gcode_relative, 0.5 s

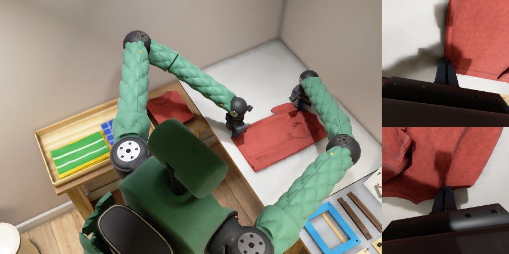R 968 67 14, 0 0 -100, 0 100 0, 4. L 630 212 14, -2 -2 -100, -35 -94 2, 3. Base. Camera -273 -394 1620, 41 41 -82, 67 -74 -4

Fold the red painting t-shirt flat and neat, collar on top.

T1 G91 G1 X-0.2 Y-0.5 Z1.5 A0.0 B0.0 C0.0 S6.6
T2 G91 G1 X-0.6 Y-0.3 Z-0.1 A0.0 B0.0 C0.0 S0.6
